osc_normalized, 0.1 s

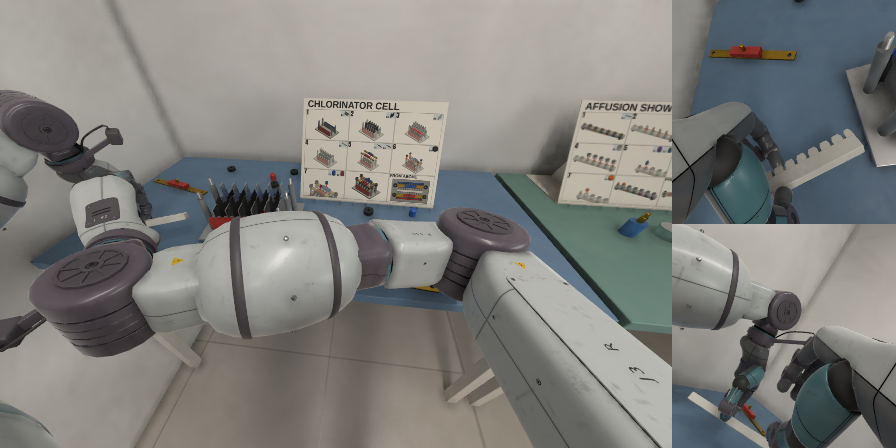R 419 490 160, 46 61 -65, 39 52 76, 40, tips 22 28 153, 30 88 155, 6 88 155. L 461 625 54, -29 -32 -90, -66 -61 43, 12, tips 23 -35 134, 26 -79 135, 9 -55 79. Camera 257 32 416, 71 28 -65, 37 -93 0

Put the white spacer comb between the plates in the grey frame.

[-0.001, 0.000, 0.000, 0.000, 0.000, 0.000, 0.34, 0.000, 0.000, 0.000, 0.000, 0.000, 0.000, 0.000, 0.000, 0.000, 0.000, 0.007, 0.005, -0.021, 0.016, 0.041, 1.00, 0.000, 0.000, 0.000, 0.000, 0.000, 0.000, 0.000, 0.000, 0.000]
